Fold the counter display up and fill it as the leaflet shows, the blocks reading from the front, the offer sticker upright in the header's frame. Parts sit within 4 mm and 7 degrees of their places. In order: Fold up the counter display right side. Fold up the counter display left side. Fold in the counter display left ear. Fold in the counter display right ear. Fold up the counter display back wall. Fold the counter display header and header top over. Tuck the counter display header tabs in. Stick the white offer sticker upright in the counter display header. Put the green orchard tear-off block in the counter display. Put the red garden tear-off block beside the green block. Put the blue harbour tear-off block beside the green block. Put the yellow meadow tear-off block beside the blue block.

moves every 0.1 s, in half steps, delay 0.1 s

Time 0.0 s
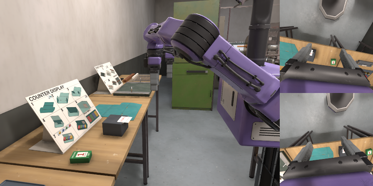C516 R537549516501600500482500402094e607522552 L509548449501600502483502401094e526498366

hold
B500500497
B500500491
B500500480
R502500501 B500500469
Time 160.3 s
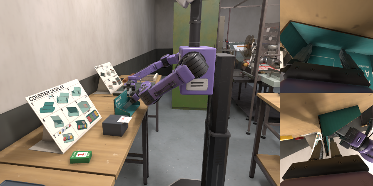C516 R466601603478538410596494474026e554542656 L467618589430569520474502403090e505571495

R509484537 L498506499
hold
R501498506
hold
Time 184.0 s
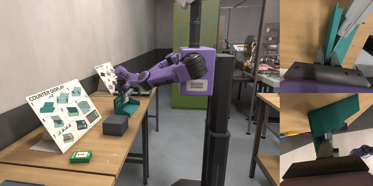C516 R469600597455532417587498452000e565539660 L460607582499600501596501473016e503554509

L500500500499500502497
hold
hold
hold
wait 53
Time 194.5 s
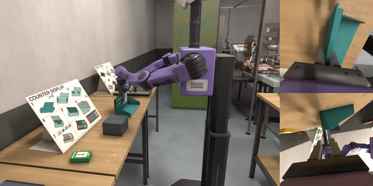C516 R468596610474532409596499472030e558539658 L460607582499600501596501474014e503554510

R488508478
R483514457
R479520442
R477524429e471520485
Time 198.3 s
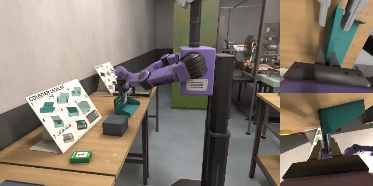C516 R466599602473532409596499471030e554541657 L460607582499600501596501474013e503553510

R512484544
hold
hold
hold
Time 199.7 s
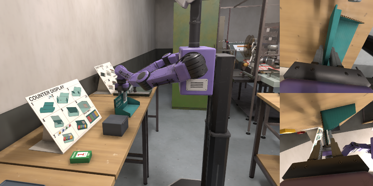C516 R468596609473532409596499472030e557540658 L460606582498600501596502474024e502553509

L503404492497504501500
L505420482497508501506
L513442448495512504500
L521460411495518504511
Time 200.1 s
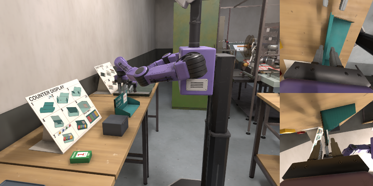C516 R468596609473531409596499472030e557540658 L461589581498600501596503472024e498546507

R501500498 L523474376494520506500e446526365
L519486356494524506505
L507494353493526507500
L494498361490530508504
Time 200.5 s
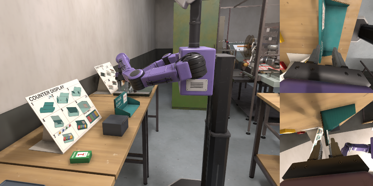C516 R468596609473532409596499472030e558540658 L463584565494600499592505462040e490549488

L483500368489532509500
L478502372489532509503e497492382
L473502371489532509500
L472504370489532509504
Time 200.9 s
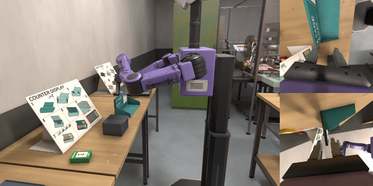C516 R468596609473531409596499472030e558540658 L462583544488599496584509447047e487549467

L470506369489532509500
L470508369491534511504e529496382
L468508368491534511500
L468508368491532511504
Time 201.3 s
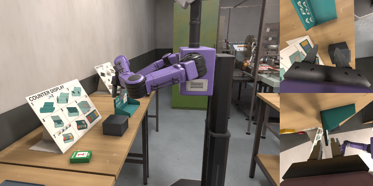C516 R468596609473532409596499472030e558540658 L457584523481598494573510432055e490547448

L468506368491532511500
L470508372491532511503e559494398
L469508373491532511500
L471510375491532511504
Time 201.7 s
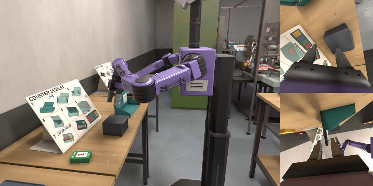C516 R468596609473532409596499472030e558540658 L452585503474596494559511420062e498546430

L468508375491532511500
L470510376491532511504e577484421
L469514378492530509500
L469518381492528509500
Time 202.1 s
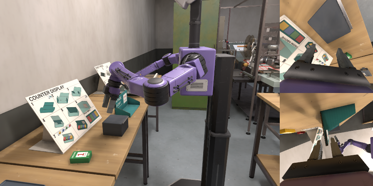C516 R468596609473532409596499472030e558540658 L447587483467594495542510410070e509545416

L468526382492526509500
L468532382492526509503
L468540382493524510500
L468546382494524508500
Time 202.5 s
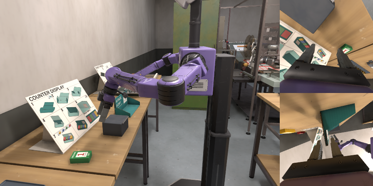C516 R468596609473532409596499472030e558540658 L442590464462592496527507404073e521541406

L467550384494524508500
L466554386494524508504
L469556392494524508500
L470554401494522508500
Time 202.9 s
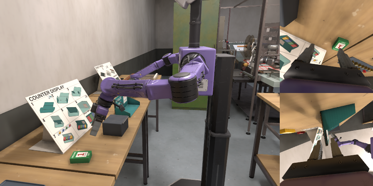C516 R468596609473532409596499472030e558540658 L437597448458591498515505401077e530537401

L476546417494518508500
L481536434496514507500
L488520461
L493510481
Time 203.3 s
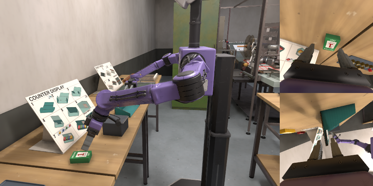C516 R468596609473532409596499472030e558540658 L432606431454589501502502400077e533536400

L499502494499502502500
hold
L500500500
hold
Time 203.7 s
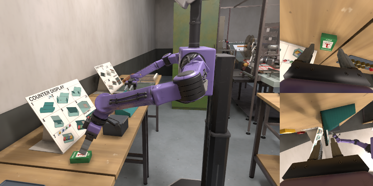C516 R468596609473532409596499472030e558540658 L431607429453588501500502400077e533536400

L497508501
L496522499501500498500e492518504
L491536499
L491544496499500497500
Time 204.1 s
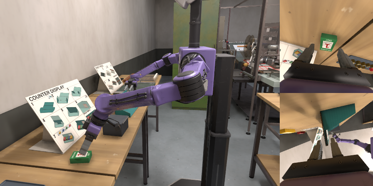C516 R468596609473532409596499472030e558540658 L431608429453588501500502400077e533537400

L491544496
L491544496
L492538497
hold
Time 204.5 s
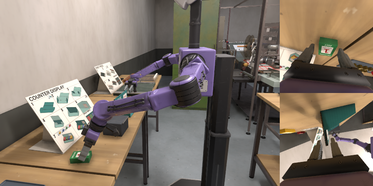C516 R468596609473532409596499472030e558540658 L430614429454589501500502400077e530541401

hold
hold
L500500500500500500494
hold
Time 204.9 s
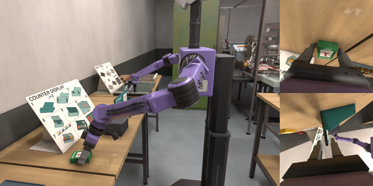C516 R468596609473532409596499472030e558540658 L429618428454589501500501400077e529542402

L500500500500500500495
hold
L500500500500500500494
hold
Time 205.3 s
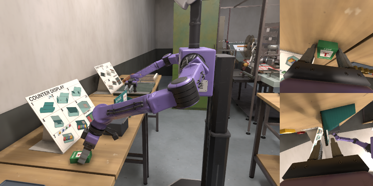C516 R468596609473532409596499472030e558540658 L429618428454589501500501400068e529542402

L500500500500500500494
hold
L500500500500500500494
hold
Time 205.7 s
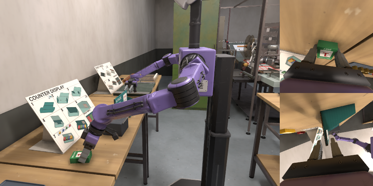C516 R468596609473532409596499472030e558540658 L429618428454589501500501400056e529542402

L500500500500500500494
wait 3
L502480501
L506458502
L508432506500502500500
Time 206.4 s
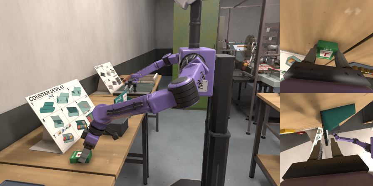C516 R468596609473532409596499472030e558540658 L429618428454589501500501400055e529542402

L515420513
L523420530
L531426550500504500500
L542438577
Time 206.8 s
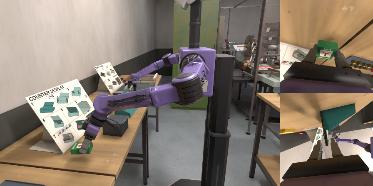C516 R468596609473532409596499472030e558540658 L430609429454589501499501400055e533537400

L549444600500506500500
L555454619501506498500
L558460628501506498500
L558472633501506498500
